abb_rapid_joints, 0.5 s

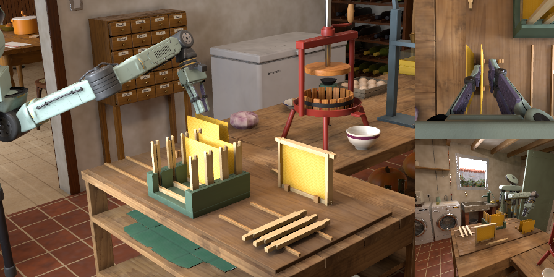R joints 26 111 -87 67 -96 104 99, 875 16 1021, 22 -36 -91, -87 -49 -2, 16. Torso joints 616. Base. Camera 578 -2023 1583, 14 94 -31, 99 -16 -5
MoveAbsJ [25.9,111.4,-87.3,67.3,-96.2,104.4,99.3], vmax, fine, tool0;
g_MoveTo 16.0;
Set_torso [615.9];
Set_base [0.0,0.0,0.0];

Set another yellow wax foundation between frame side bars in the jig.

MoveAbsJ [25.0,109.6,-88.4,68.8,-97.0,103.2,101.7], vmax, fine, tool0;
